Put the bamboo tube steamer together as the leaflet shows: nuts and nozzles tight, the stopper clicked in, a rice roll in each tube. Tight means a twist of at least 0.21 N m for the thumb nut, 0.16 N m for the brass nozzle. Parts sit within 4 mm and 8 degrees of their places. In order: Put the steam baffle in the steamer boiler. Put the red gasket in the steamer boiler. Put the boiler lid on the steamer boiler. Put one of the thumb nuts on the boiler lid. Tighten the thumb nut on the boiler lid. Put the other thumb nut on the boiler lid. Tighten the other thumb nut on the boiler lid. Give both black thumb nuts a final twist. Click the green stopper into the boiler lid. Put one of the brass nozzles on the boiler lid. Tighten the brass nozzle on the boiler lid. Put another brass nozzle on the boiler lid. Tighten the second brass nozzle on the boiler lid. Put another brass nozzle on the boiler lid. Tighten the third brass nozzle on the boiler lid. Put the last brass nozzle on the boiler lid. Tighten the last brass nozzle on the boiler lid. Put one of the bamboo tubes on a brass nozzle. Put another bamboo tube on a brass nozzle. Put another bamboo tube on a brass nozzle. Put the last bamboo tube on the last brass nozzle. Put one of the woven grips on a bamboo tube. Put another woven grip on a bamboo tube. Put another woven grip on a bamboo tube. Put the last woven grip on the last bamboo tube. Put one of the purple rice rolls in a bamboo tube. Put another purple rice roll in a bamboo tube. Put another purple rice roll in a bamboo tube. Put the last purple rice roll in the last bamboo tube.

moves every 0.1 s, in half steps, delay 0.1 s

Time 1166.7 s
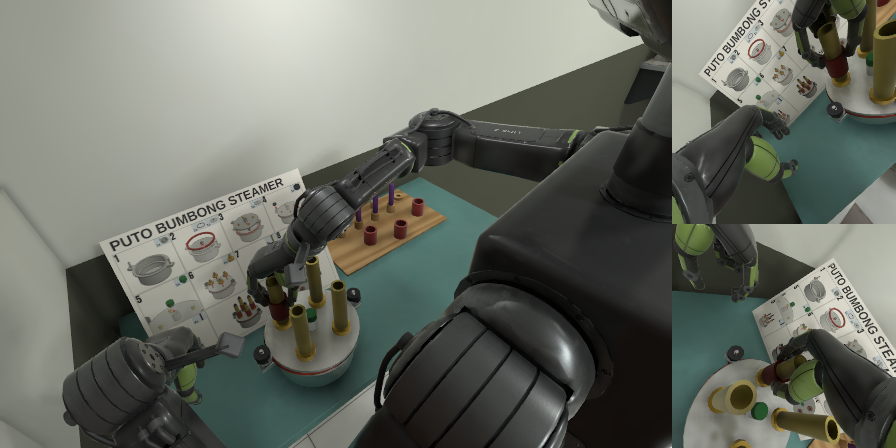C538 R465623351499600499402500522030t515524624i523569625m506569626r490542556l478542551e543571403 L438625315500600500536500407041t515481624i523425625m506425625r490460566l478461560e484634266

R504508500
R502506500
R502504502
hold
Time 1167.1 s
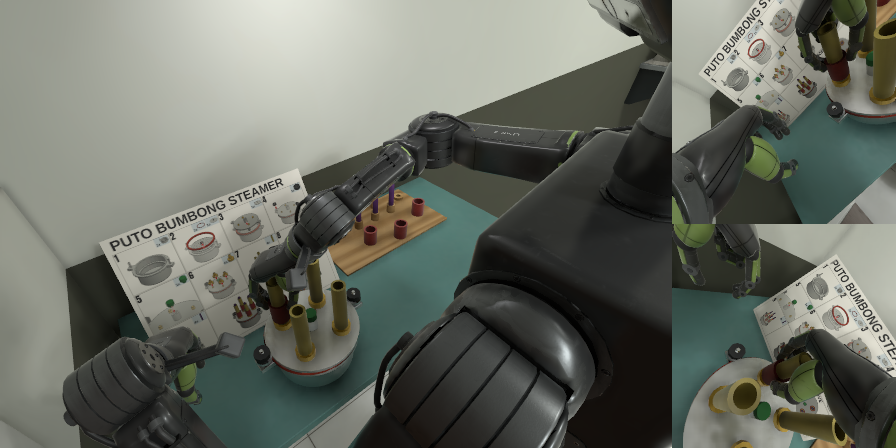C538 R466626351499600499402500522030t516524624i524569625m505569626r490543556l478542551e543573403 L438625315500600500536500407041t515481624i523425625m506425625r490460566l478461560e484634266

R504500500t500510498
hold
hold
hold
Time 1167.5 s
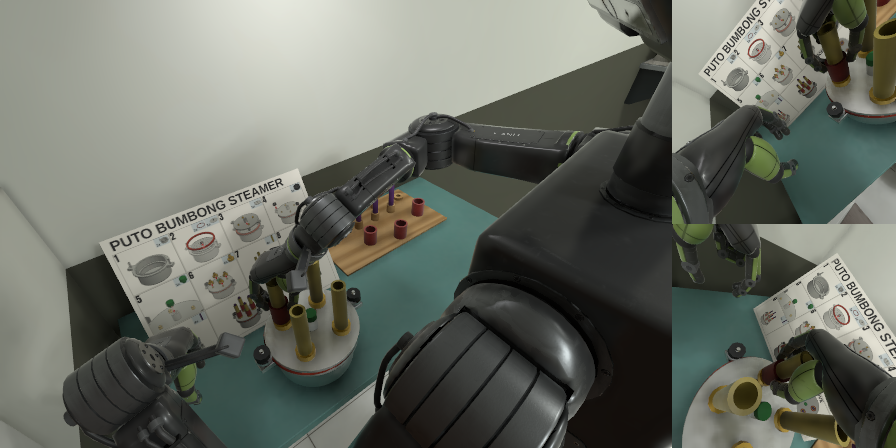C538 R466626351499600499402500522030t516524624i524569625m505569626r490543556l478542551e543573403 L438626315500600500536500407041t515481624i523425625m506425625r490460566l478461560e484634266

hold
Rt500505499i500498500m500497499
Rt501500500i500499500m500499500
Rt500498500i500502500m500502500
Rt500496500i500504500m500504500
Rt499492500i500509500m500510500r500499502l500499501
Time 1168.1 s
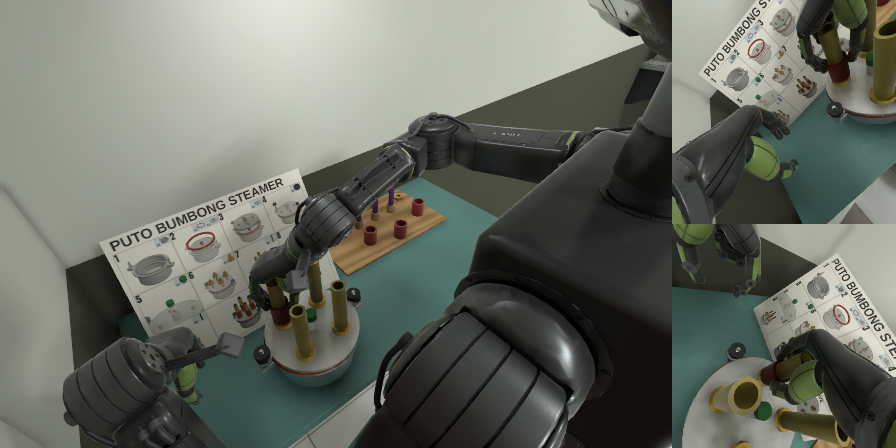C538 R466626351499600499402500522032t516522625i524569625m505569626r490543556l478542551e543573403 L438626315500600500536500407041t515481624i523425625m506425625r490460566l478461560e484634266

Rt499493500i500507500m500508500r500500504l500498505
Rt499496500m501505500r500499504l500499504
Rr500497504l501498504
Rr500498504l501499504
